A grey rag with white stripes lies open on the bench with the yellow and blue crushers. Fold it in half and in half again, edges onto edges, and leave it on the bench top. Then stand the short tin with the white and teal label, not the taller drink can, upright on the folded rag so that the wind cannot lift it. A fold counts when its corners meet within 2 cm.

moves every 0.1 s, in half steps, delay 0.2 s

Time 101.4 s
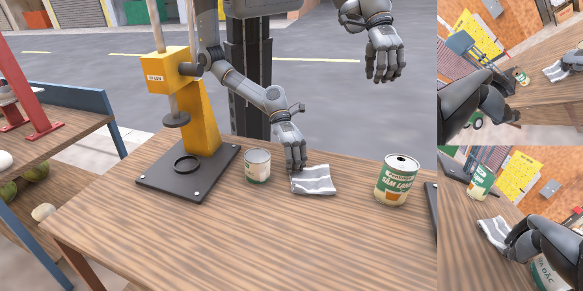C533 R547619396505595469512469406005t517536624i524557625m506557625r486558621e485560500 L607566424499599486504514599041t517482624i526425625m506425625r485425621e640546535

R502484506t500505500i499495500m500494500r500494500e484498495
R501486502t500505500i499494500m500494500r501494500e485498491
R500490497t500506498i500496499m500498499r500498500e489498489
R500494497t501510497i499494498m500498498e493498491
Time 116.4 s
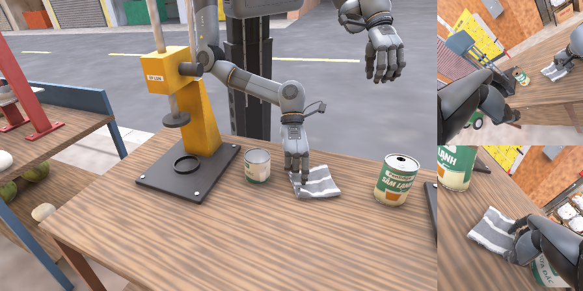C533 R546621390500600497485497401018t514529623i527590625m506539605r488537602e487556478 L607566424499599486504514599041t517482624i526425625m506425625r485425621e640546535

R498506501
R498506501
hold
R497506500500498500500
R497508500500494500500
R494506499500492500500t500500501
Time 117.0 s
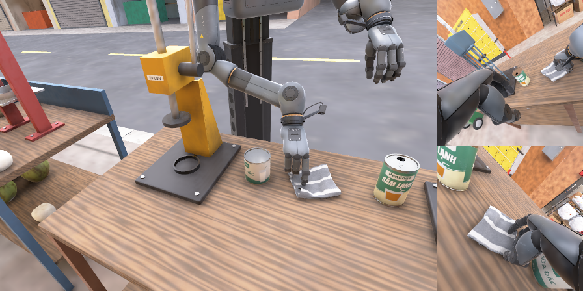C533 R546621390500600497486497401018t514530623i527590625m506539605r488537602e487556478 L607566424499599486504514599041t517482624i526425625m506425625r485425621e640546535

R493506501501490502500
R492508499501488502500t500501501
R492508499500488500500
R490508500500490500500t500500499
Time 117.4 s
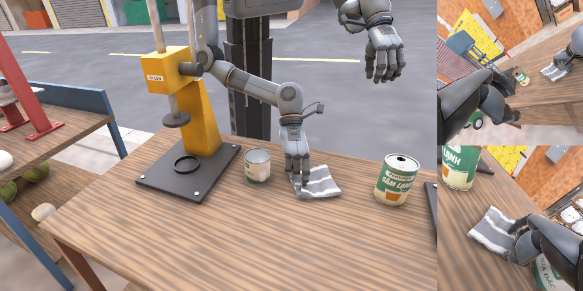C533 R546621390500600498492498400018t515530624i527590625m506539605r488537602e484556477 L607566424499599486504514599041t517482624i526425625m506425625r485425621e640546535

R492508499500492500500
Rt499497499
R496506501500498503500t499497499
Rt499498498
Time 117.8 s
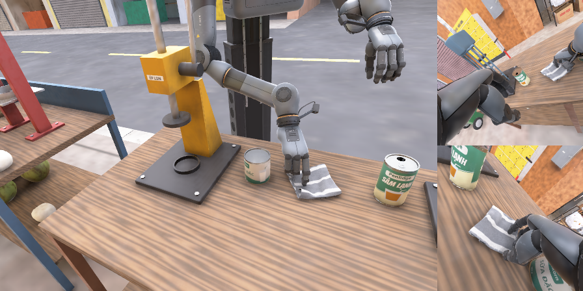C533 R545621389501600497499497400017t515530623i527590625m506539605r488537602e482556477 L607566424499599486504514599041t517482624i526425625m506425625r485425621e640546535

R496504501500500500500t499500499
Rt500502500
Rt500501502
hold
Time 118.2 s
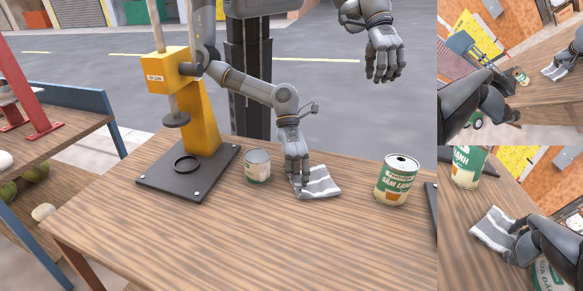C533 R545622390500600497500497400018t515529621i528590625m506539605r488537602e482556478 L607566424499599486504514599041t517482624i526425625m506425625r485425621e640546535

R499506498
R499508498
Rt500501501
Rt500502500
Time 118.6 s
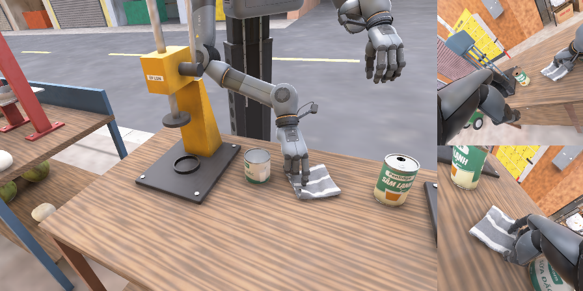C533 R545621389500600497500497400018t515530623i528590625m506539605r488537602e482556477 L607566424499599486504514599041t517482624i526425625m506425625r485425621e640546535

R497510500t500503500
Rt501503499
Rt501503498i500497500
R497510500t501501498i499485500
Rt501502498
Ri499487500
Rt499499501
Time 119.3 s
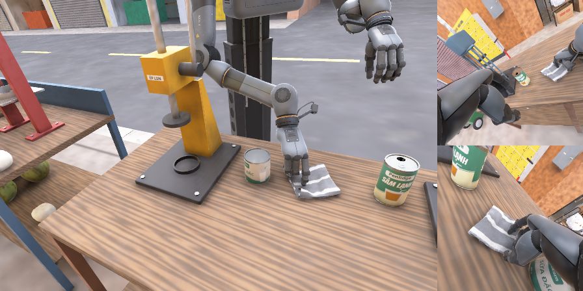C533 R545622389500600497500497400013t515531622i527584625m506539605r488537602e482556477 L607566424499599486504514599041t517482624i526425625m506425625r485425621e640546535

hold
Rt499499502
hold
hold
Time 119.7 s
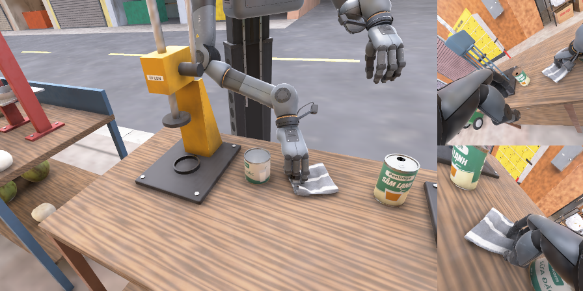C533 R545622389500600496500496400011t515530623i526577625m506539605r488537602e482556477 L607566424499599486504514599041t517482624i526425625m506425625r485425621e640546535

Rt499498501
Rt499497501
Rt499495501
Rt498492501
Rt498490501
R498510504496496501500t498489501
R498508507488492501500t498489501
R497508510483488501500
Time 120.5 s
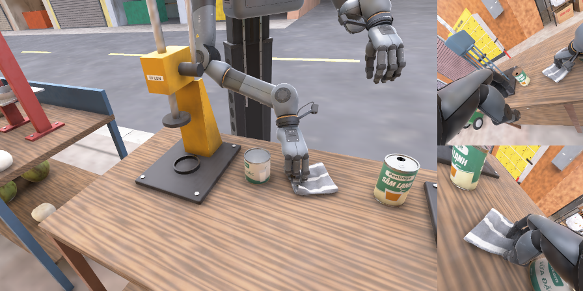C533 R545621389500600496500496400012t514528624i526575625m506539605r488537602e482556478 L607566424499599486504514599041t517482624i526425625m506425625r485425621e640546535

R497508510478486502500t499493501
R498508507480490500500t499495501
R496510505487494500500t499498501
R498510504494496499500t500500501
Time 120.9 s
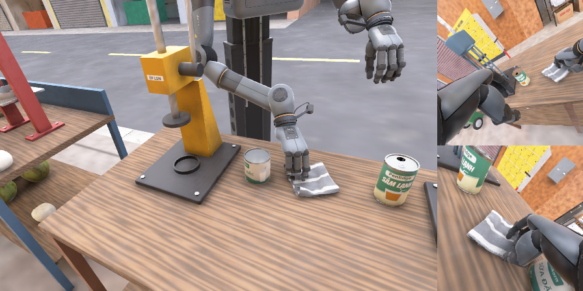C533 R545621390501599483509483402013t514526624i526574625m506539605r488537602e478556481 L607566424499599486504514599041t517482624i526425625m506425625r485425621e640546535

R497512502497498500500t500501501
hold
hold
R500502497500500500500t500499500
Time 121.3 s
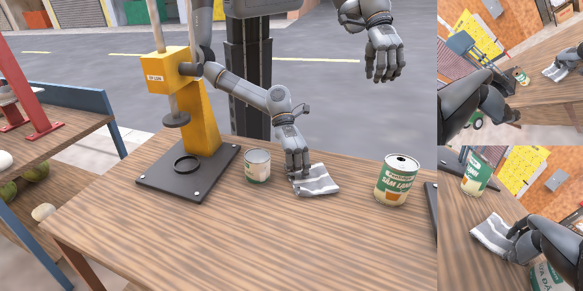C533 R546620390502598479511479403012t514528625i526574625m506539605r488537602e477556482 L607566424499599486504514599041t517482624i526425625m506425625r485425621e640546535

Rt500498499
Rt500496499
R498502501t500497498
Rt500499498
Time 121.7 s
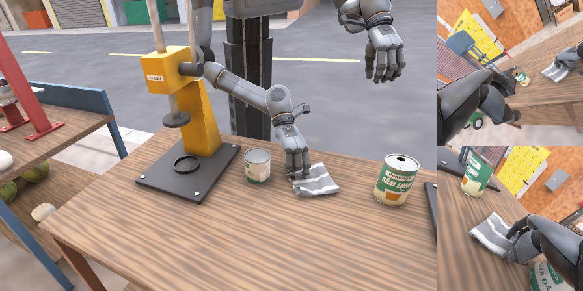C533 R546620390502598479511479403013t513527624i526574625m506539605r488537602e477556482 L607566424499599486504514599041t517482624i526425625m506425625r485425621e640546535

Rt501501499
Rt501504500
hold
R500500500
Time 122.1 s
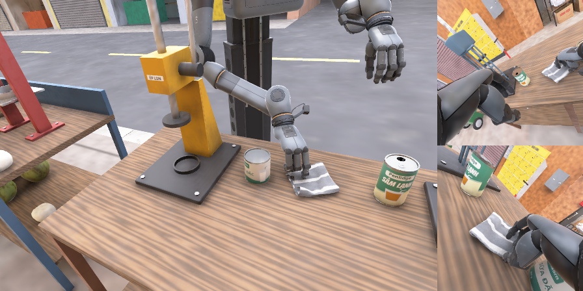C533 R545620390502598479511479403013t514527622i526574625m506539605r488537602e477556482 L607566424499599486504514599041t517482624i526425625m506425625r485425621e640546535

R500502500
R500504497
R501504494t500501501
R501504494
R499504493t500502501
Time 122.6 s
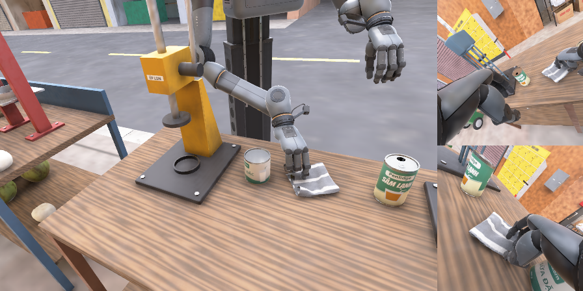C533 R546621390502598479511478403010t514529623i526574625m506539605r488537602e477556482 L607566424499599486504514599041t517482624i526425625m506425625r485425621e640546535

hold
R498504494t500501501
Rt500500501
Rt500498501
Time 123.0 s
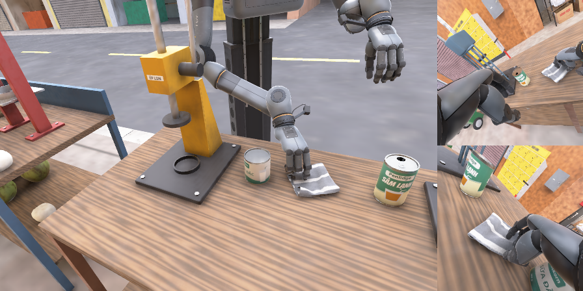C533 R546620389503598479511479403011t514529624i526574625m506539605r488537602e478556481 L607566424499599486504514599041t517482624i526425625m506425625r485425621e640546535

Rt500497500
Rt499496499
Rt499495498i501507499m500505506r500505506
Rt499495498i501515500m500511509r499510509
Rt500496499i501510501m500511509r499511508
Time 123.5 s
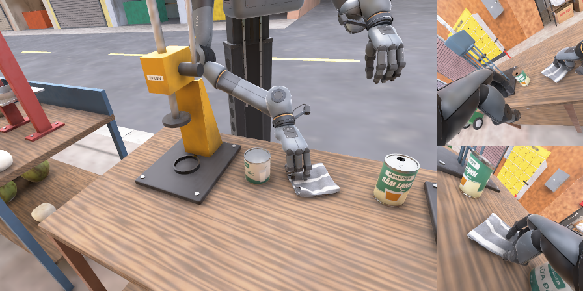C533 R546620388503598479511479403012t514528624i526574625m506539605r488537602e478556481 L607566424499599486504514599041t517482624i526425625m506425625r485425621e640546535

Rt500499500m500512508r499512508
Rt500502501i500503501m500512507r499512507
Rt501509501i500504501m500513507r499513506
Rt502513500i500505501m500514506r499513505
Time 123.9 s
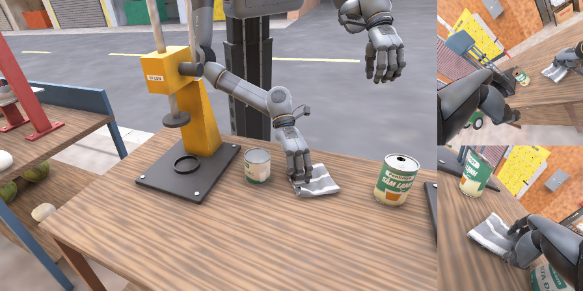C533 R546621388503598479511479403026t514527622i527586626m506553617r487551613e478556481 L607566424499599486504514599041t517482624i526425625m506425625r485425621e640546535

Rt503513499i500505500m500514505r499514504
Rt501506500i501506499m500513503r499514504
Rt499496500i501507499m500512501r499514503
Rt498491501m500511501r499515502
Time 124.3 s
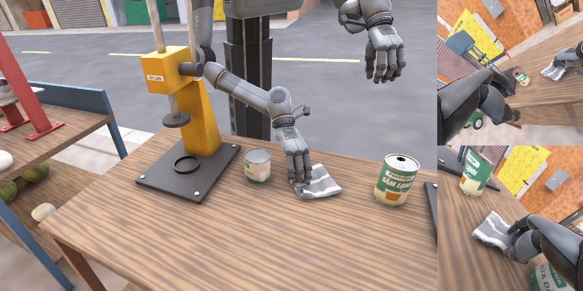C533 R545621388502598479511479403025t516538623i528591627m506568624r486566620e478556481 L607566424499599486504514599041t517482624i526425625m506425625r485425621e640546535

Ri500503500m500511500r499513500
Rt499492500i500504499m500511499r499512499
Rt498490500i500504499m500511499r499510498
Rt498488500
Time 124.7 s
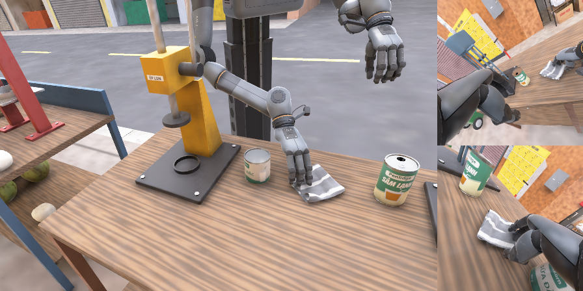C533 R546621388502598479511478403042t515533623i528599626m506585626r484586622e478556481 L607566424499599486504514599041t517482624i526425625m506425625r485425621e640546535

hold
Rt499495500r500501500
Rt500497500
R500500500
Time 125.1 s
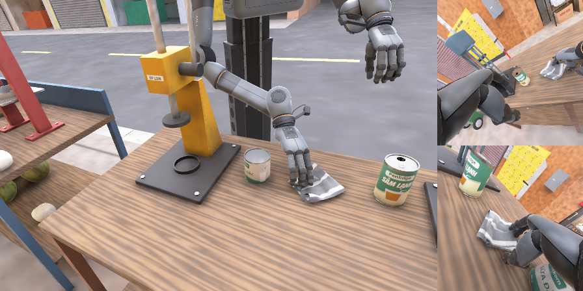C533 R546621388502598479511478403056t513526623i529603625m506594625r483594621e478556481 L607566424499599486504514599041t517482624i526425625m506425625r485425621e640546535

R500496500
R498490501t500497500
R498480501
R500472503
R499470506
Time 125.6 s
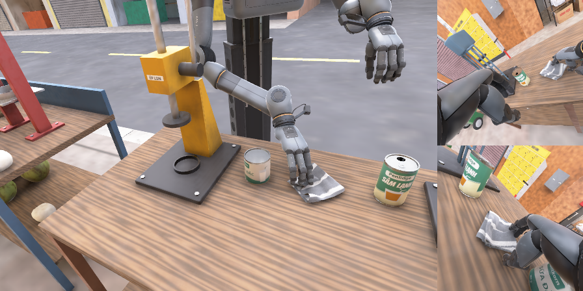C533 R545619388502598479511479403059t513522622i529603625m506594625r483594621e477556481 L607566424499599486504514599041t517482624i526425625m506425625r485425621e640546535

R499472508
R502478509
R501486507
R501492504
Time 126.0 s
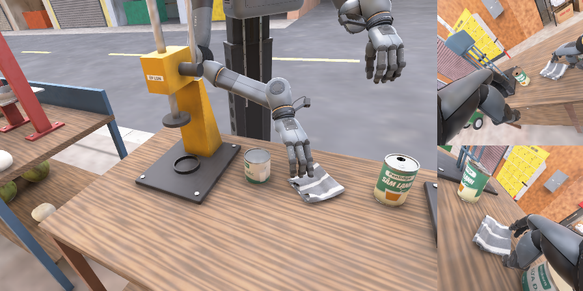C533 R545613390502598479511478403060t513522622i529603625m506594625r483594621e475556482 L607566424499599486504514599041t517482624i526425625m506425625r485425621e640546535

hold
hold
Rt499498501i500503499m500495500r500495500
Rt501506501i500497501m500487500r501485500
Rt501508501i498485504m500491503r501489502
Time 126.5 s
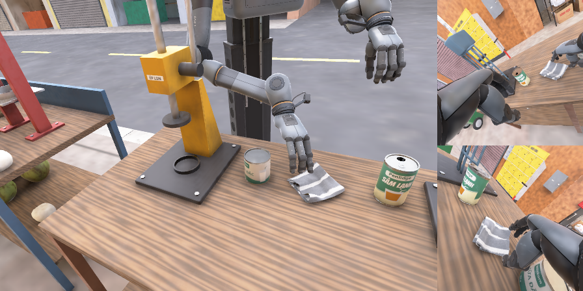C533 R546612390502598479511479403060t513522622i529603625m506594625r483594621e475556483 L607566424499599486504514599041t517482624i526425625m506425625r485425621e640546535

Rm500485497r501485499
Rt501504500i498485503m500485497r501486498
Ri498484501m500485496r501486497
Ri499484500m500486495r501486496
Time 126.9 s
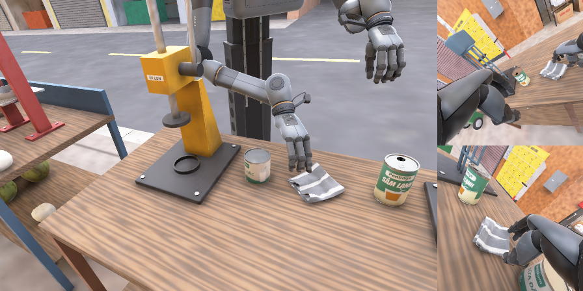C533 R546612390502598479511479403039t514528624i527590628m506577625r485577621e475556483 L607566424499599486504514599041t517482624i526425625m506425625r485425621e640546535

Ri499484500m500487495r501487495
Ri499485498m500487494r501487495
Ri499485497m500488493r501488494
Ri499490498m500488492r501488493
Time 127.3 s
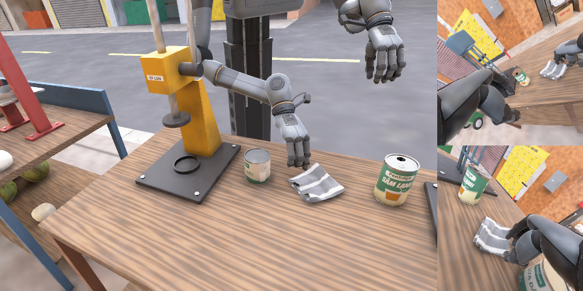C533 R546612390502598479511479403021t515530623i526573628m506561619r486561617e475556483 L607566424499599486504514599041t517482624i526425625m506425625r485425621e640546535

Ri499490497m500489492r501489492
R499500498i499492497m500490493r501490492
R498502491503492500500i500495498m500493495r501491493
R496504482507484502500i500496498
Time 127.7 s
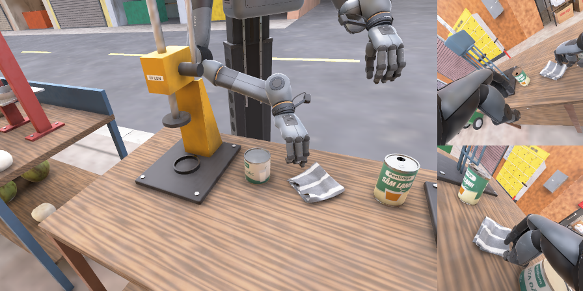C533 R546612390502598479511479403005t515530623i524557626m506546610r487545608e475556483 L607566424499599486504514599041t517482624i526425625m506425625r485425621e640546535

R495506474510478503500i500497498m500498499
R495510468511474501500i500497498
R498514468511472501500i500497498
R500516474510472503500i500497498
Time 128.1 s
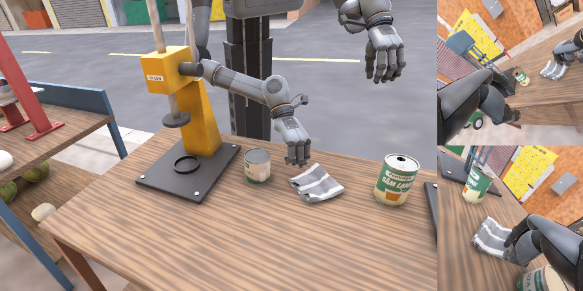C533 R545613386503599484523484404000t515529623i524549622m506539605r488537601e472553476 L607566424499599486504514599041t517482624i526425625m506425625r485425621e640546535

R502516486507478502500i500497498
R502512493506486501500i500498498
R502506499503492500500i500498498
Ri500498498
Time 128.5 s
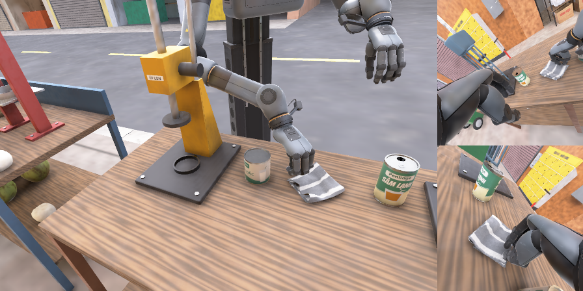C533 R545616382504600491539490409000t515529623i523546620m506539606r488537601e470550469 L607566424499599486504514599041t517482624i526425625m506425625r485425621e640546535

R500500500i500498497
Ri500498497
Ri500498497
R500506497i500497497
R502512496i500497496
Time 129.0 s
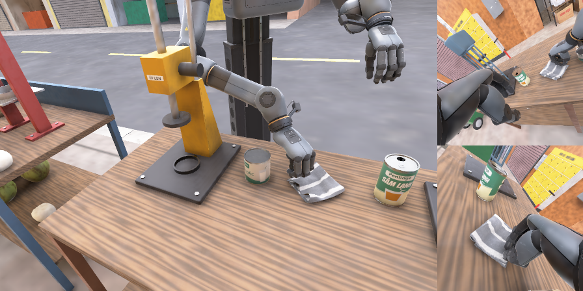C533 R545617382504600492543491410000t515529623i523542615m506539605r488537601e470549468 L607566424499599486504514599041t517482624i526425625m506425625r485425621e640546535

R502514496i500497496
R502510496i500498497
R500508497i500498496
R500506497
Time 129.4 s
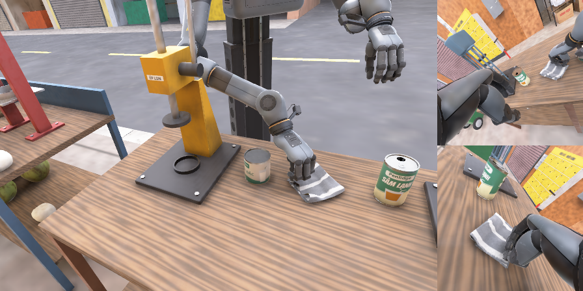C533 R545620381504600492543491410000t514529623i523539611m506539605r488537601e472549467 L607566424499599486504514599041t517482624i526425625m506425625r485425621e640546535

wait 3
R500502500
R500504500
hold
R500504500
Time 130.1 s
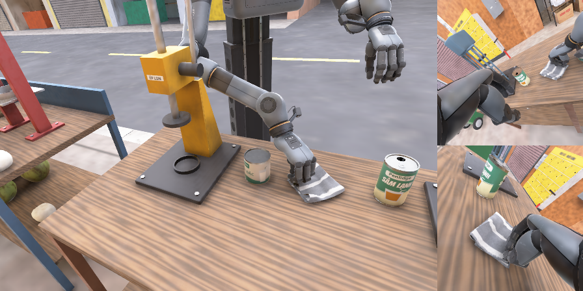C533 R546621380504600492543491410000t514529624i523538608m506539605r488537601e473549467 L607566424499599486504514599041t517482624i526425625m506425625r485425621e640546535

R500506500
Ri500499499
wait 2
Ri501509507m500511509r499510509
Ri501511508
Ri501512508m500511509r499511508
Rt500501500i501513507m500512508r499512507
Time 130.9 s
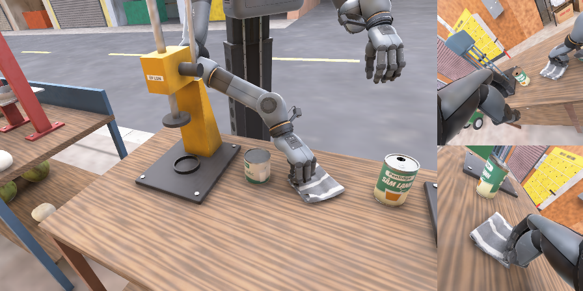C533 R546621380504600492543491410000t514529623i523539609m506541608r488539604e473549467 L607566424499599486504514599041t517482624i526425625m506425625r485425621e640546535

Ri501513506m500513507r499512507
Ri501514505m500513506r499513506
Ri501514504m500514505r499513505
Ri501514503m500514505r499514504
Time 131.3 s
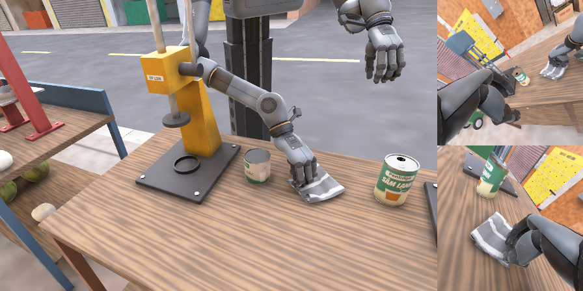C533 R546621380504600492543491410014t514529623i525559621m506560621r486557616e473549467 L607566424499599486504514599041t517482624i526425625m506425625r485425621e640546535

Ri501515502m500515504r499514503
Ri501515501m500514502r499515502
Ri501515500m500512500r499515501
Ri501511500m500511499r499515500
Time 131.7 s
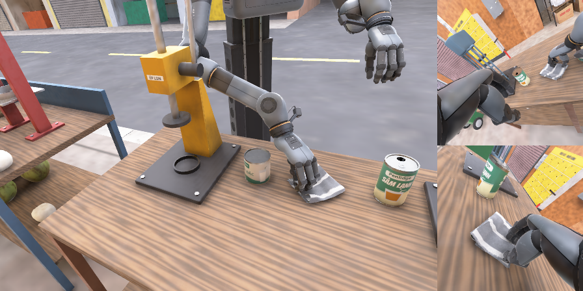C533 R546621381504600492543491410032t514529623i526577625m506578627r485574621e473549467 L607566424499599486504514599041t517482624i526425625m506425625r485425621e640546535

Ri501508500m500511499r499515499
Ri501506500m500493498r499507499
Ri500505500r499508499
Ri500504500
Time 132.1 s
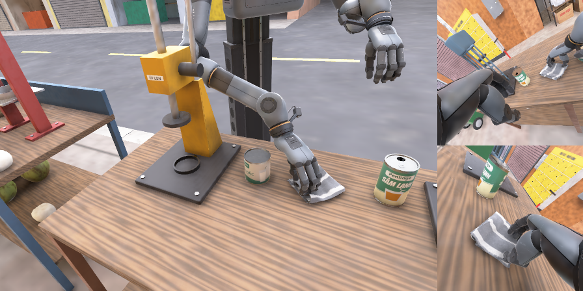C533 R546621381504600492543491410046t514529623i528592625m506592626r483593621e473549467 L607566424499599486504514599041t517482624i526425625m506425625r485425621e640546535

Ri500504500
Ri500503500
Ri500502500
hold
hold
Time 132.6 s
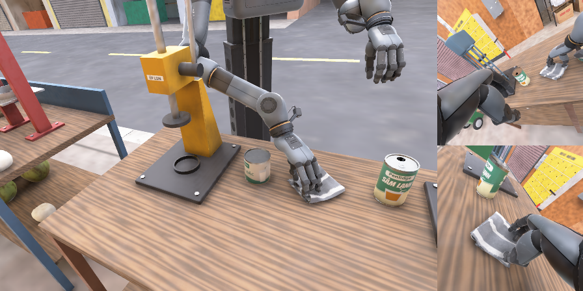C533 R546621381504600492543491410044t514529623i528599625m506580624r483599621e473549467 L607566424499599486504514599041t517482624i526425625m506425625r485425621e640546535

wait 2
R500506500504500502500
R500508497509500505500
R500508497509500505500
R499508498508500504500
hold
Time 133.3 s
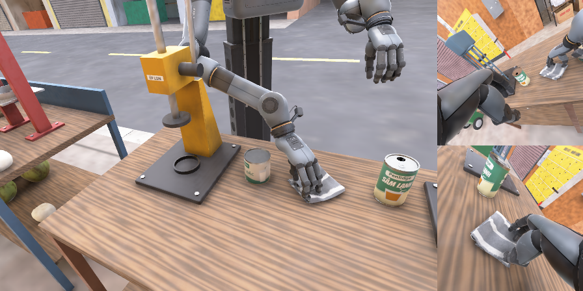C533 R546621380501600497543497410044t514529623i528599625m506580624r483599621e474548464 L607566424499599486504514599041t517482624i526425625m506425625r485425621e640546535

hold
Rm500509500
Rm500515501
R500506500m500515501
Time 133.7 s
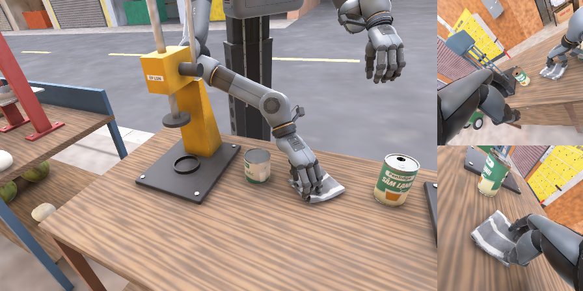C533 R546621380500600499543499410043t514530623i528599625m506580624r483599621e474548463 L607566424499599486504514599041t517482624i526425625m506425625r485425621e640546535

Rm500515500
Rm500514499
hold
hold
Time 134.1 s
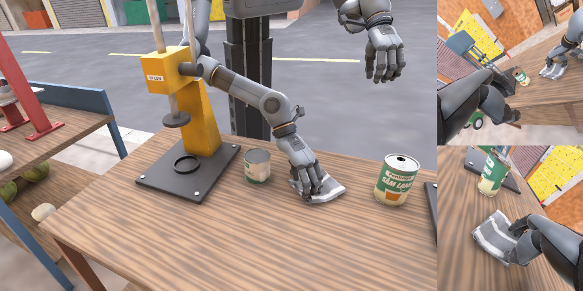C533 R546621380500600499543499410054t514530623i528599625m506601625r483599621e474548463 L607566424499599486504514599041t517482624i526425625m506425625r485425621e640546535

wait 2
Lt500501500i500497500m500499500
Lt499514501i502482499m500490500r500496500
Lt499534496i504463493m500472497r499486500
Lt500546487i505456486m500455489r497465494
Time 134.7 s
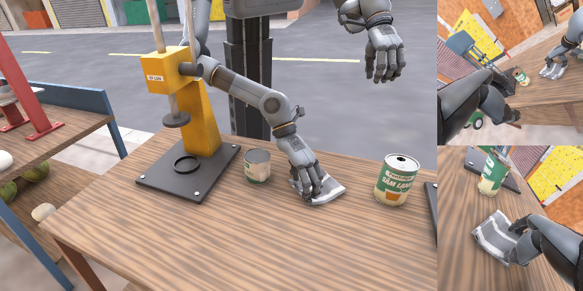C533 R546621380500600499543499410057t514530623i528599625m506606624r483599621e474548463 L607566424499599486504514599043t517483624i526423625m506424625r485425621e640546535

Lt501539482i504464483m500459485r496455487
Lt501524485m500475488r497466487
Lt500515490m500487492r498482491
Lm500494496r499490493
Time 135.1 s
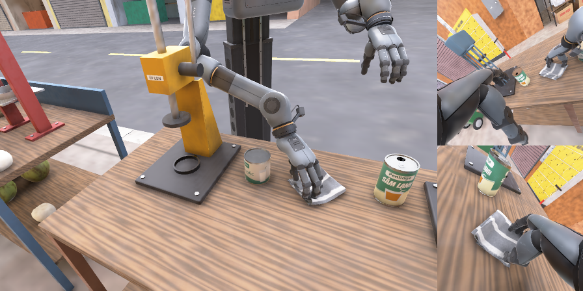C533 R546621380500600499543499410057t514530623i528599625m506606624r483599621e474548463 L607566424499599486504514599096t517522617i531378612m506382616r482391617e640546535

hold
hold
Lt500502497
hold
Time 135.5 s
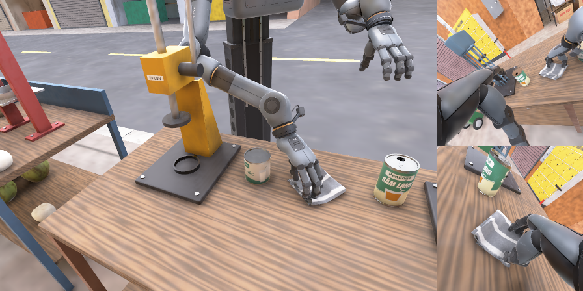C533 R546621380500600499543499410057t514530623i528599625m506606624r483599621e474548463 L607566424499599486504514599096t517535609i532370607m506369608r480371605e640546535

L496506495502504499500
L489514489503512498500
L481522482506520498500
L473528475506526498500
L471534472508530497500
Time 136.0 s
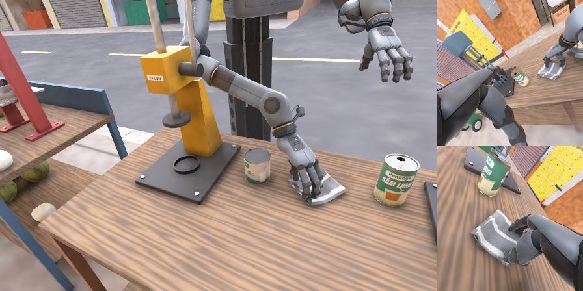C533 R546621380500600499543499410056t514530623i528599625m506606624r483599621e474548463 L606567423500599487508513599096t517536607i532370607m506369608r480370604e641545534

L469536473508532497500
L469534473508532497500
L469532473506532495500
L468534472506532495500
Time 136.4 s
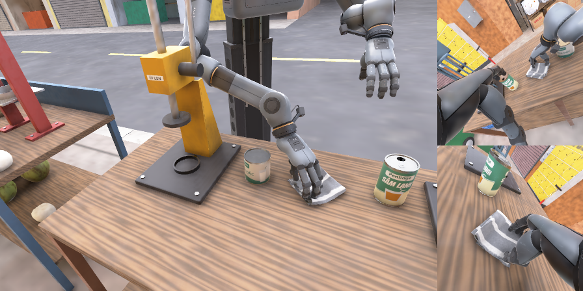C533 R546621380500600499543499410057t513530623i528599625m506606624r483599621e474548463 L599575417500600494533506594096t517536607i532370607m506369608r480370604e643542522

L468534472508530497500
L468534472508530497500
L469534473508532497500
L470532475508532497500
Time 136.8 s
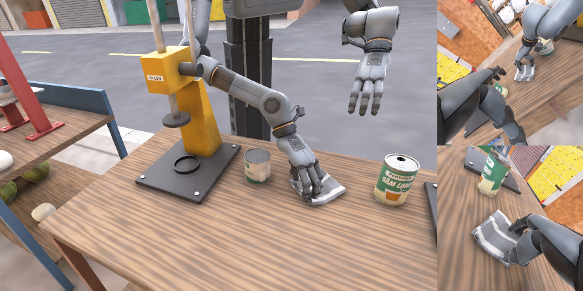C533 R546621380500600499543499410057t513530623i528599625m506606624r483599621e474548463 L592582412503600499554499584096t517536607i532370607m506369608r480370604e641540510

L474528477509530495500
L477526480509530495500
L480522480508530497500
L476532476505530496500
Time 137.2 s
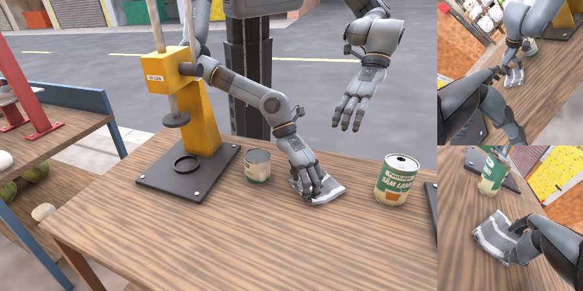C533 R546621380500600499543499410057t513530623i528599625m506606624r483599621e474548463 L586589407507600505573491568096t517536607i532370607m506369608r480370604e637536498

L469552466502530499500
L467566457500528500500
L470570455500528500500
L476560463500526500500
